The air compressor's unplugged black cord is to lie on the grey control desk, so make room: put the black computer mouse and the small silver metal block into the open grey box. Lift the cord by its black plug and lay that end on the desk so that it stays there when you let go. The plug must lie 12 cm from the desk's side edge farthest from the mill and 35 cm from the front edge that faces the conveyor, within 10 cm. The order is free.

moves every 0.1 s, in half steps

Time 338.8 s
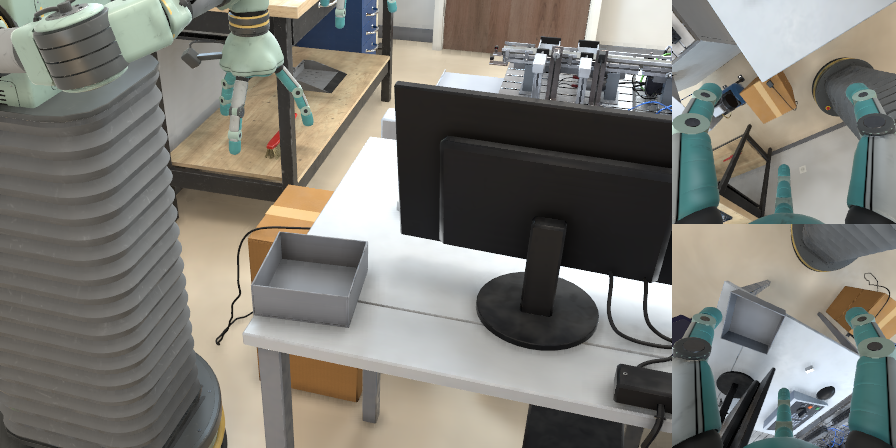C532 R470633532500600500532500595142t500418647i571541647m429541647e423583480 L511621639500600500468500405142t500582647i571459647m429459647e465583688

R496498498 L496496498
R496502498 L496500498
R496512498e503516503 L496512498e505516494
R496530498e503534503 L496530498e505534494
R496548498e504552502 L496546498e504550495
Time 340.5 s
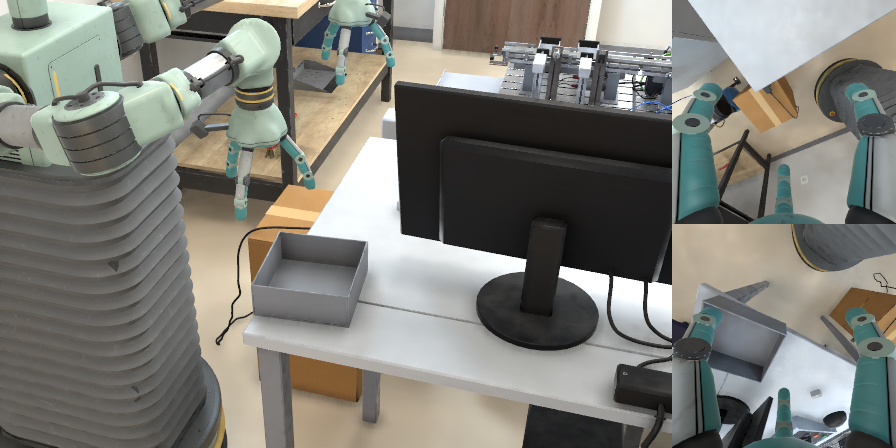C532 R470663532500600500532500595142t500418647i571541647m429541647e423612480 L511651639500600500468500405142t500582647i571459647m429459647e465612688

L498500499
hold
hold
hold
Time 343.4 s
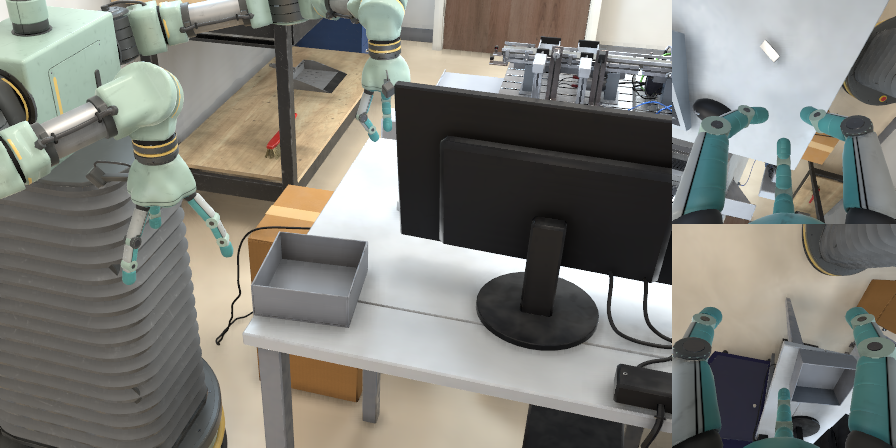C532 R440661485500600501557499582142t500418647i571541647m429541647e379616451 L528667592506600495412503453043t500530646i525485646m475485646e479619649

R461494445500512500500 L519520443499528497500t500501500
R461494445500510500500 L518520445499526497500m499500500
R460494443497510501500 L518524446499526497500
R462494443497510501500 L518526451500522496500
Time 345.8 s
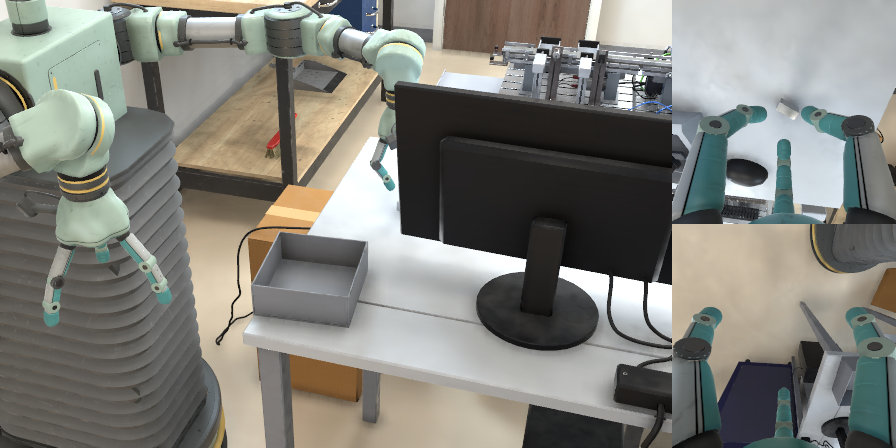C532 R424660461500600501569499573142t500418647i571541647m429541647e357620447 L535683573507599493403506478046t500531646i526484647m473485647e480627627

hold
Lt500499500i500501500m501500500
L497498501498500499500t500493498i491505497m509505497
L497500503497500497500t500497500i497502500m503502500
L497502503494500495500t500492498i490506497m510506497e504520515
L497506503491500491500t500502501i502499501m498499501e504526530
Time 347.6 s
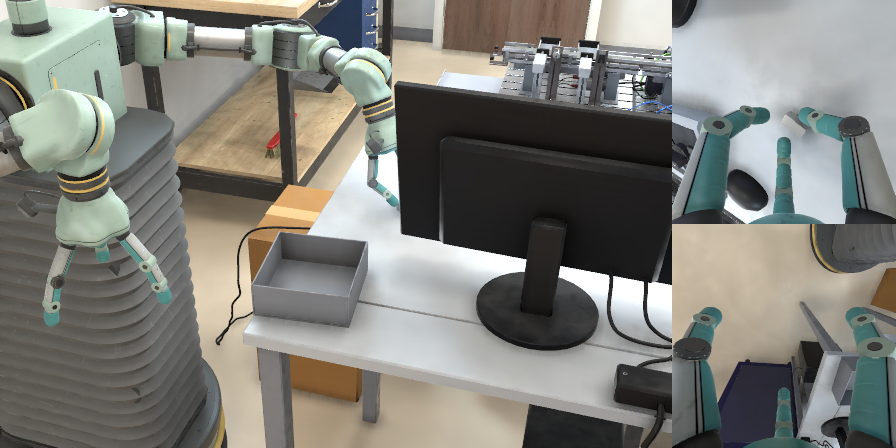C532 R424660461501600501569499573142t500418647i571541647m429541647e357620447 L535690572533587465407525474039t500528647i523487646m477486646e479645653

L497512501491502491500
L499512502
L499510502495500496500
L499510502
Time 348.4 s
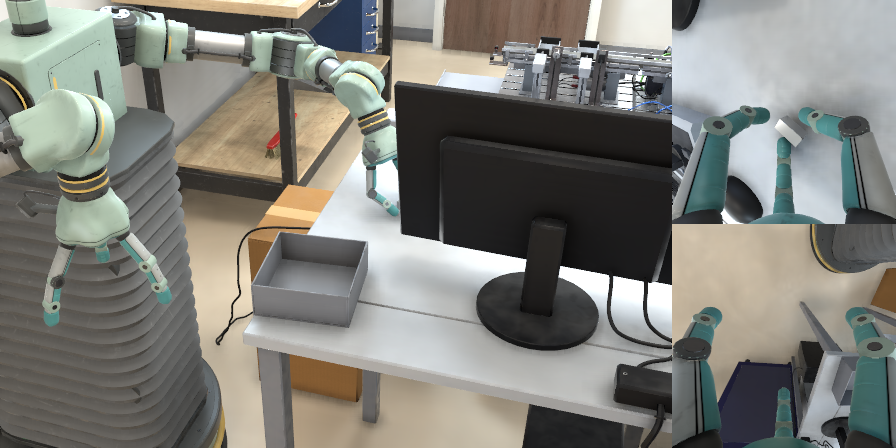C532 R424660461500600501569499573142t500418647i571541647m429541647e357620447 L535695572537584460408528473039t500528647i523487646m477486646e478651656

L499500502
hold
hold
Lt500496500i497501500m503502500
Lt500495500i497502500
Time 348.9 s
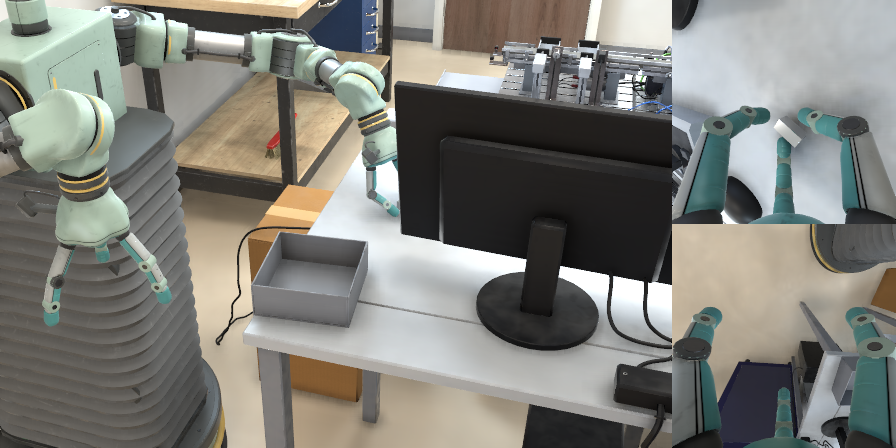C532 R424660461501600501569499573142t500418647i571541647m429541647e357620447 L535695572537584460408528473036t500525646i522487646m478487646e478651656

Lm503502500
Lt500495500i497502500m503502500
Lt500496500i497502500m503502500
Lt500495500i497502500m503502500
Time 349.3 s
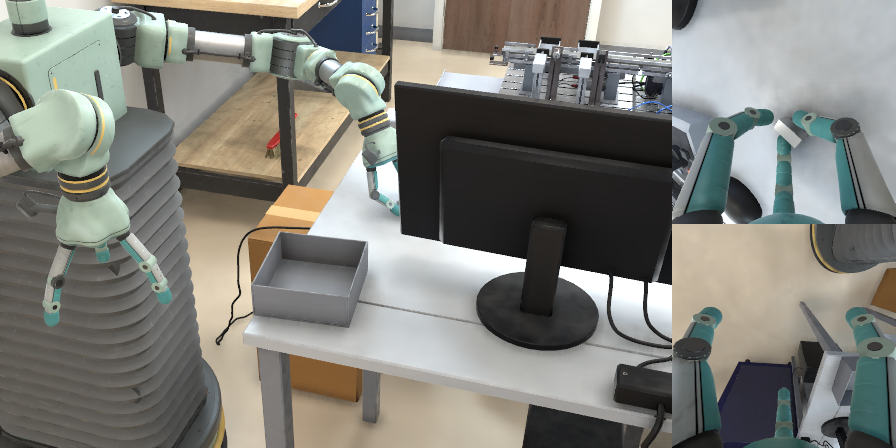C532 R424660461500600501569499573142t500418647i571541647m429541647e357620447 L535695572537584460408528473026t500520646i519489646m481489646e478651656

Lt500495500i497502500m503502500
Lt500495500i497502500m504502500
Lt500495500i497502500
Lt500495500i496502500m504502500
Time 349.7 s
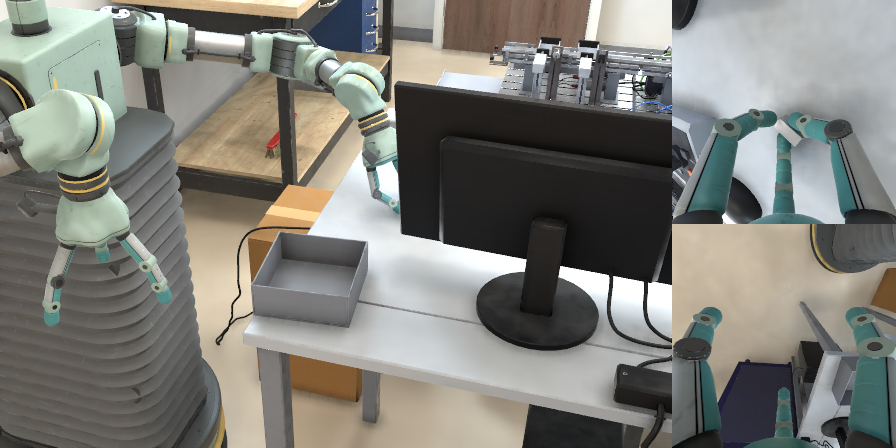C532 R424660461501600501569499573142t500418647i571541647m429541647e357620447 L535695572537584460408528473018t500514647i516491646m484490647e478651656

Lt500501500m499500500
Li496502501
Lt500495498i497502499m505503498
Lt500490496i491505495m512507495
Lt500489495i489506493m513508493
Lm512508494
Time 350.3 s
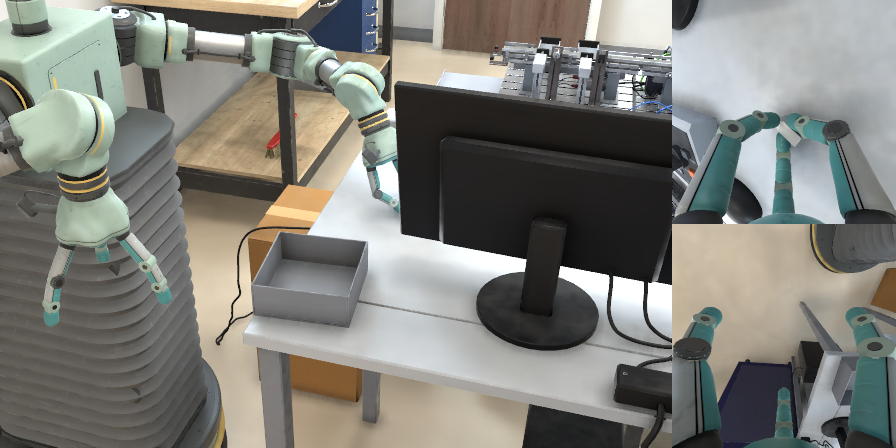C532 R424660461501600501569499573142t500418647i571541647m429541647e357620447 L535695572537584460408528473013t500512646i511493645m486490646e478651656

Li492504496
Lt500489495m513510493
Li493504497m513511492
Lt500487494i492505496m515512491
Lt500487493i491505495m515513490
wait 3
L498496504i492504496m515514490
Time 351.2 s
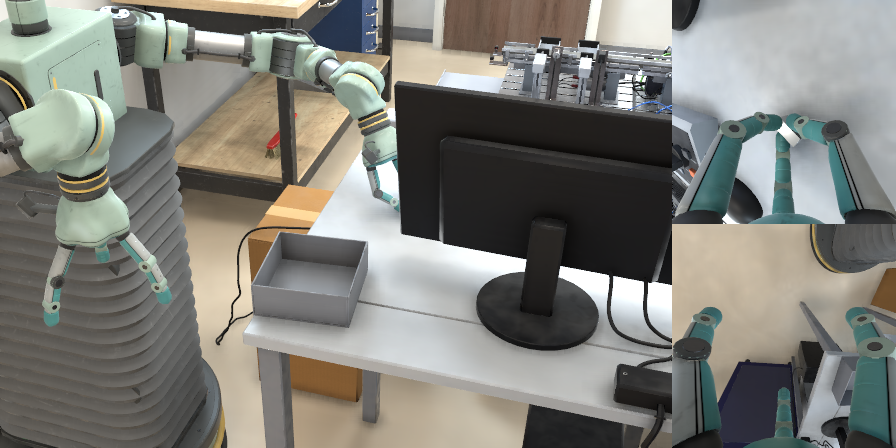C532 R424660461501600501569499573142t500418647i571541647m429541647e357620447 L535695572537584460408528473010t500512646i509494644m486490646e478651656

L497492503
L496484505
L494474504
L492464503
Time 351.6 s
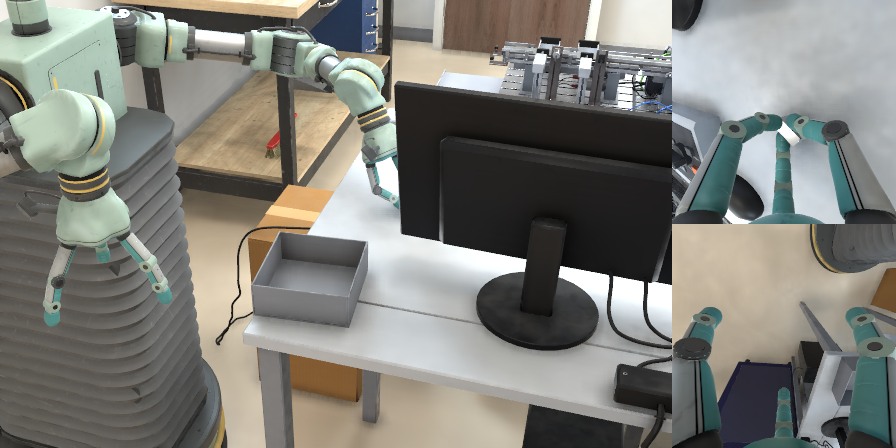C532 R424660461500600501569499573142t500418647i571541647m429541647e357620447 L535692572537584460408528473010t500512646i509494644m486491646e478650657

L488456501
L487450501t500486493i493504497m515515489
L483446499500502500500
L475446491
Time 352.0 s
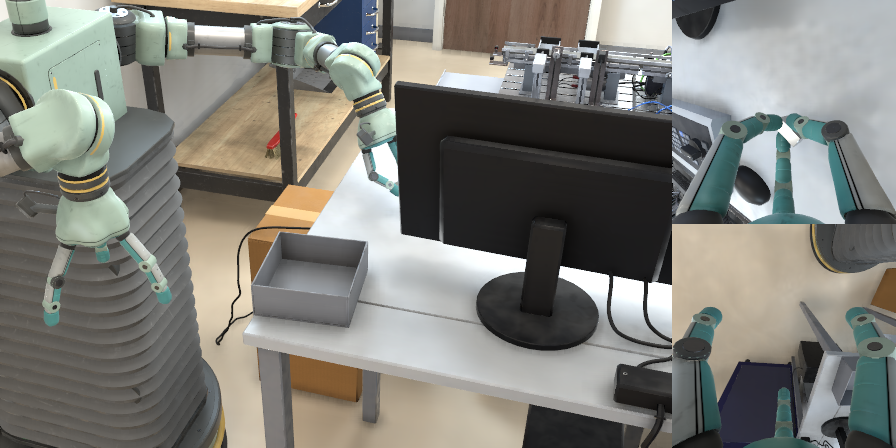C532 R424660461500600501569499573142t500418647i571541647m429541647e357620447 L533684571537584460408528473010t500512646i509494645m486491646e479645657

L467448481500504500500
L458452466500504500500
L452456454500506500500i495503497
L445462447500508500500e506488461
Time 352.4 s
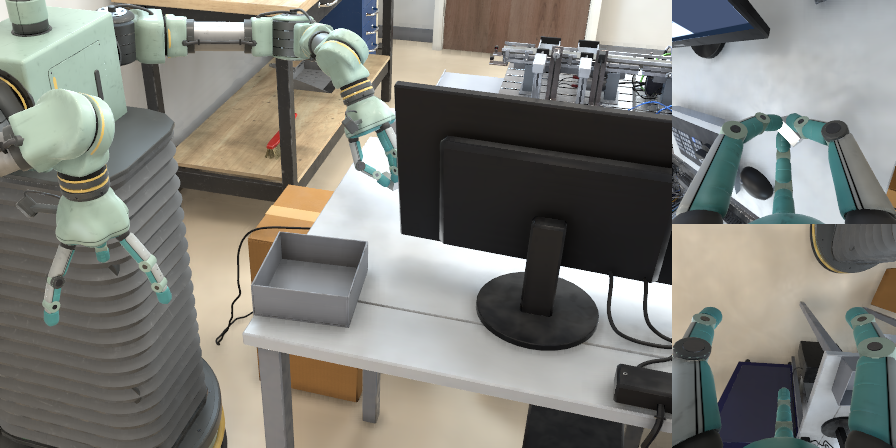C532 R424660461500600501569499573142t500418647i571541647m429541647e357620447 L526676565536584459407528476010t500512646i509495645m486491646e480640655

L442466443500508500500e506492457
L441468441499508502500e506490452
L444468440499508502500e505484450
L447470437498508499500e505482445
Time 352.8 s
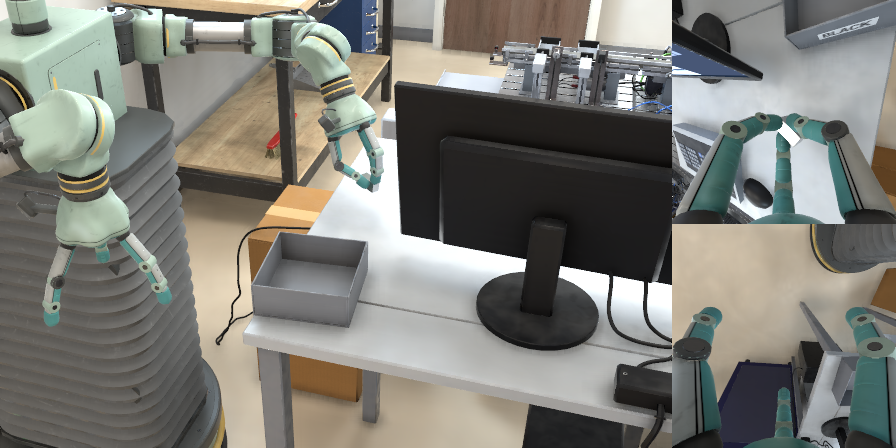C532 R424660461500600501569499573142t500418647i571541647m429541647e357620447 L516671554533584457406527480010t500512646i509494645m486491646e481638648

L450472436498506499500t499486492i496503498m515516489
L457480430498506499500
L463484426500506500500
L471490423500506500500
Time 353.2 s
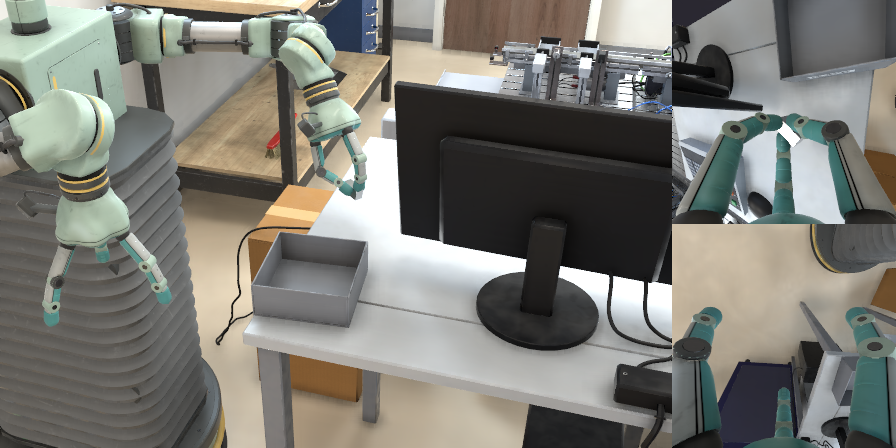C532 R424660461500600501569499573142t500418647i571541647m429541647e357619447 L508668542532584456405528484010t500512646i509494645m486491646e481635638

L474494420498506499500
L475496419498506499500
L476496417
L478496418498504499500
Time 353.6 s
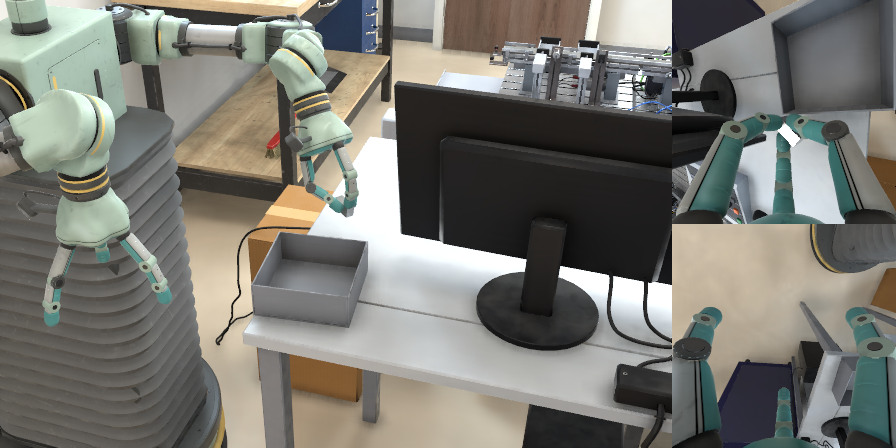C532 R424660461500600501569499573142t500418647i571541647m429541647e357619447 L504668527531584455405528487010t500512646i509494645m486491646e480633624

L478496418498504499500e481504415
L478496418498506499500
L478498418498506499500
L477500419498506499500t499485491i496502498m515517488
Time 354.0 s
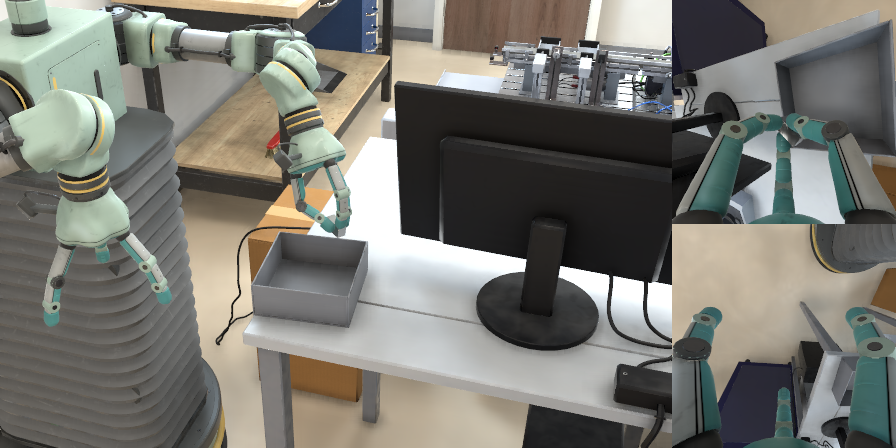C532 R424660461500600501569499573142t500418647i571541647m429541647e357620447 L501668512529583453404527489010t500512646i509494645m486491646e476633610

L479502425
L481510435499504497500
L486520448
L490534465
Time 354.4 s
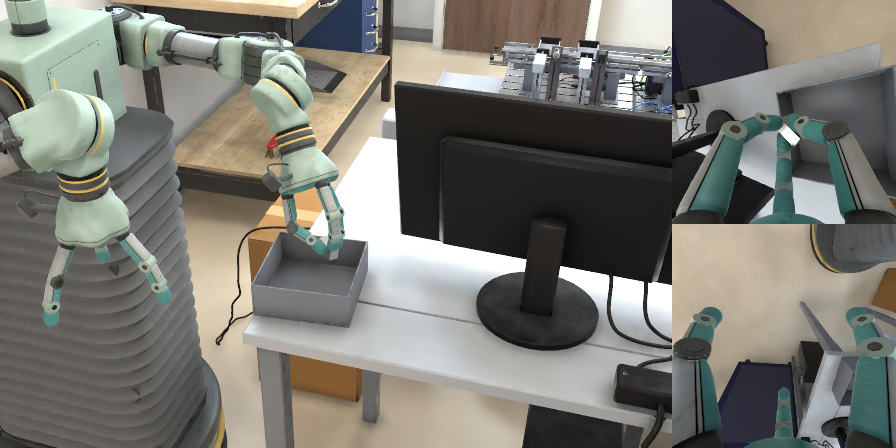C532 R424660461501600501569499573142t500418647i571541647m429541647e357620447 L498671500529583452404528492010t500512646i509494645m485491646e471633598

L494542480498502499500
L497544492
L498540499
L497534501
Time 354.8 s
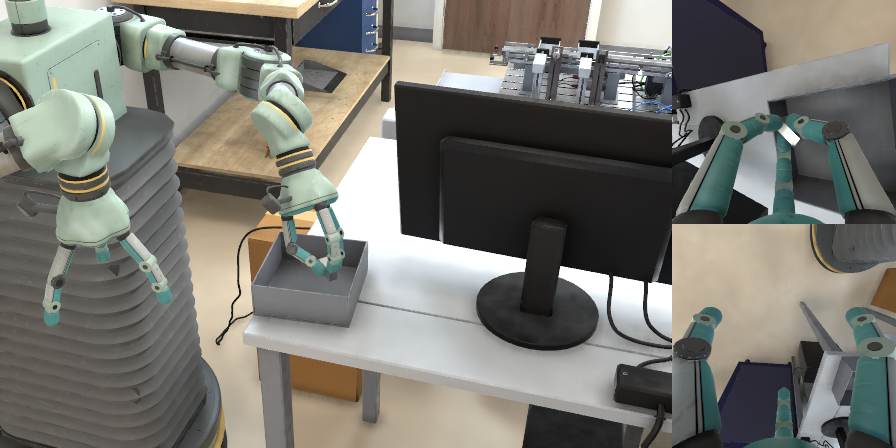C532 R424660461500600501569499573142t500418647i571541647m429541647e357620447 L498679498528583452404528492010t500512646i509494645m485491646e469638596

L497528503e494532493
L497520503t499485491i497503498m516516488e494526493
L497512503e495516491
L498504504
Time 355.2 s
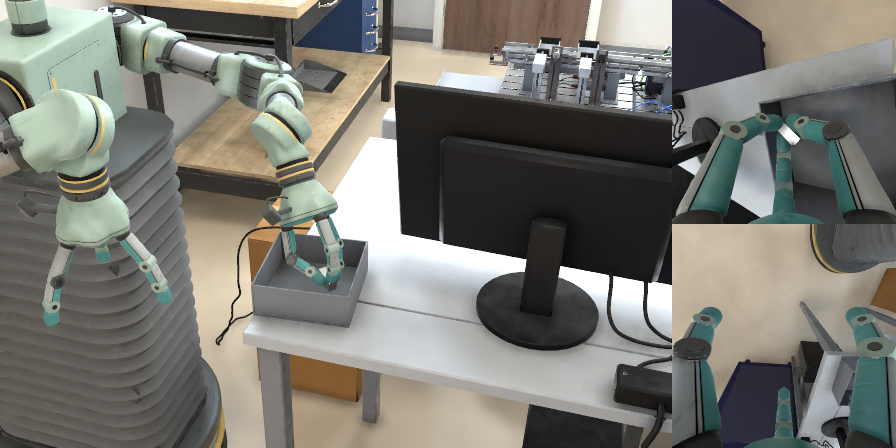C532 R424660461501600501569499573142t500418647i571541647m429541647e357620447 L497683498528583452404528492010t500512646i509494644m485491646e469642596

L498500504t499485492
hold
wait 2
L498498504
hold
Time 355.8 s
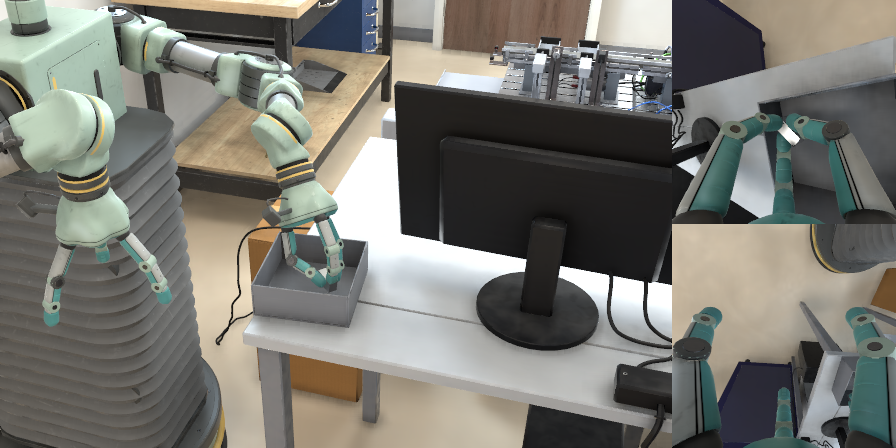C532 R424660461500600501569499573142t500418647i571541647m429541647e357620447 L497683498528583452404528492010t500512646i509494644m485491646e469642596

L498502504
L498504504
L498508504
L498510504
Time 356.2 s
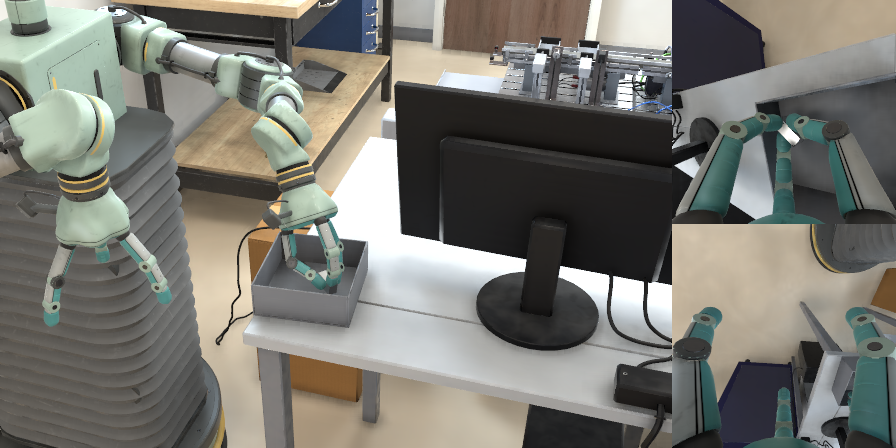C532 R424660461500600501569499573142t500418647i571541647m429541647e357620447 L497685498528583452404528492010t500512646i509494644m485491646e469643596

L498510504
L498510504
L498510504
L498512504
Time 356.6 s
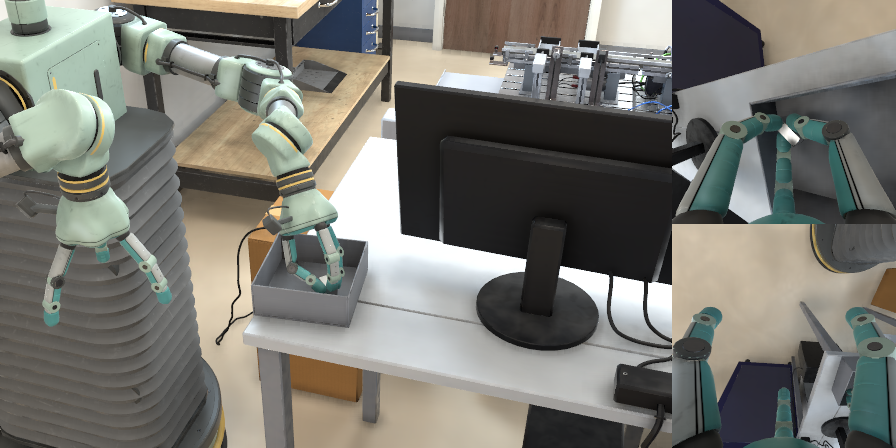C532 R424660461500600501569499573142t500418647i571541647m429541647e357620447 L497687498529583452404528492010t500512646i509494644m485491646e469645596

L499512502
L499512502
L497510501
L497510503
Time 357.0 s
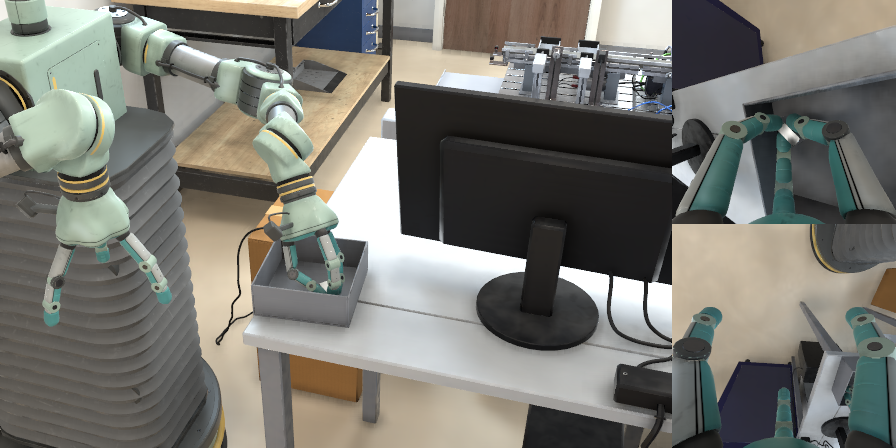C532 R424660461500600501569499573142t500418647i571541647m429541647e357620447 L498690498529583452404528492010t500512646i509494644m485491646e468646596

L497510503
L498510504t499485492i498503499m516515488
L498510504
L498510504t499485492
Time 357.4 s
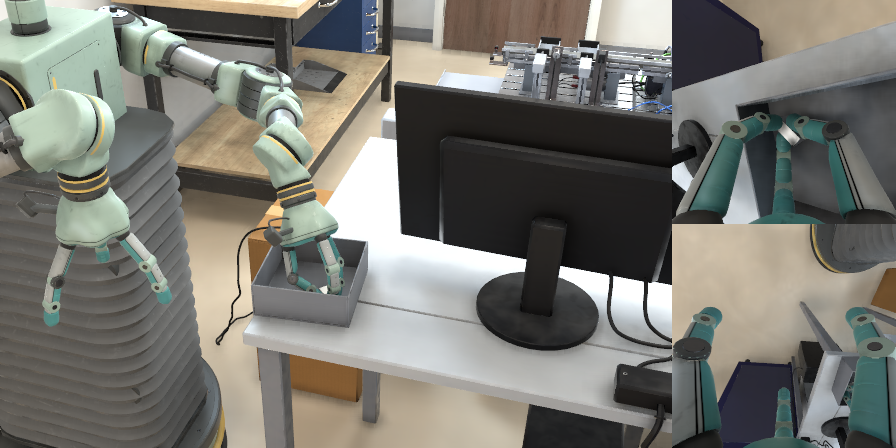C532 R424660461500600501569499573142t500418647i571541647m429541647e357620447 L497692498528583452404528492010t500512646i509495645m486491646e468648596

L498510504
L498508504
L498506504
L498496504
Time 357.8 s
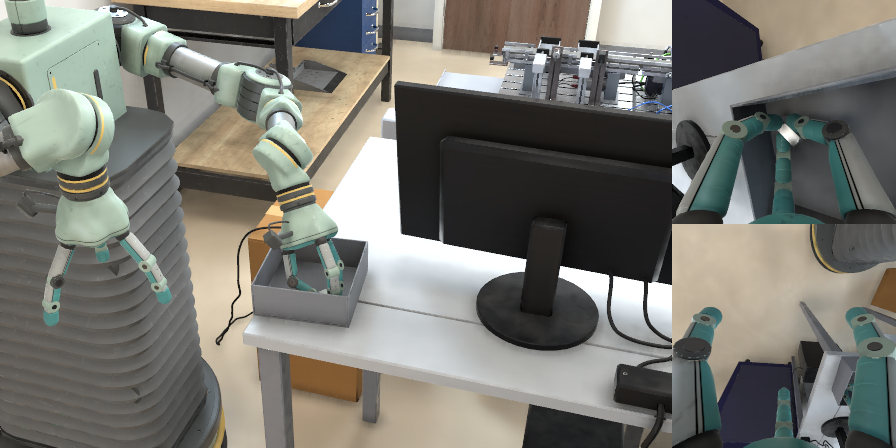C532 R424660461501600501569499573142t500418647i571541647m429541647e357619447 L497694498529583451404529492010t500512646i509495645m486491646e468649596

hold
hold
hold
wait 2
Lt499489494i498502499m513511492
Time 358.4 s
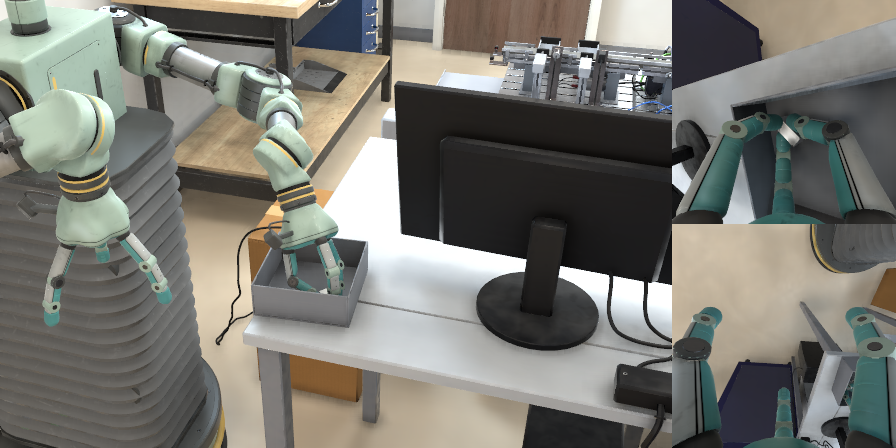C532 R424660461500600501569499573142t500418647i571541647m429541647e357620447 L497693498529583452404528492010t500512646i509495645m486491646e468648596

Lt500496498i499501499m504504497
Lt500501500i501500500m499500500
Lt500502500i502499500m498499500
Lt500503500i503498501m498499500
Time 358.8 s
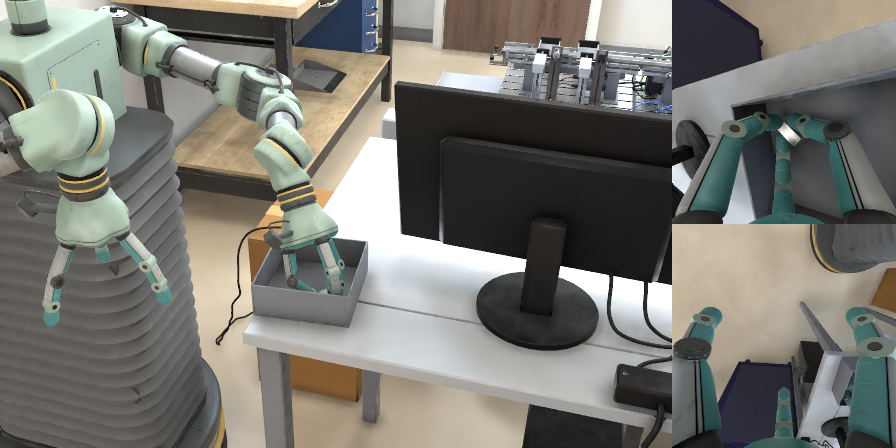C532 R424660461501600501569499573142t500418647i571541647m429541647e357620447 L497693498529583452404528492014t500514647i510495644m484490647e468648596

Lt500504500i504497501m497499500
Lt500509500i508495501m493497500
Li508495501m495498500
Lm498500500
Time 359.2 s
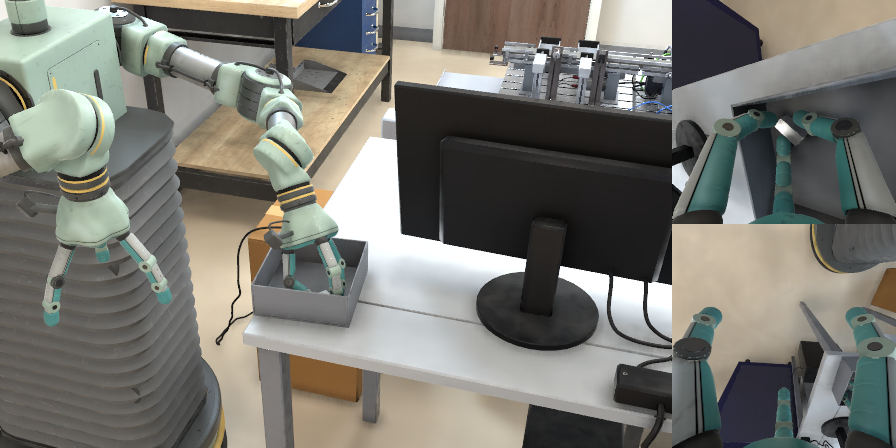C532 R424660461501600501569499573142t500418647i571541647m429541647e357620447 L498693498529583452404528492028t500522647i517490646m479487646e468648596

Li504498501
hold
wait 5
L498490504
L498482505
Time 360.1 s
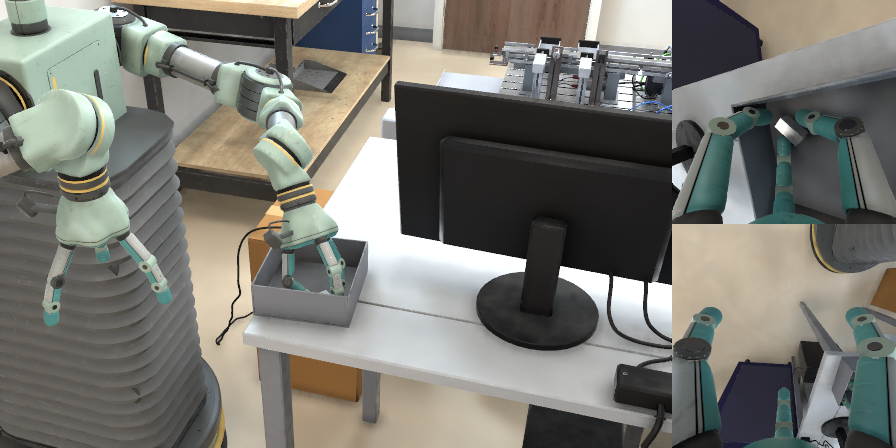C532 R424660461500600501569499573142t500418647i571541647m429541647e357620447 L497693498529583452404528492031t500524646i520488646m479488646e468648596

L494466508
L492454512
L490444517
L491444520500498500500
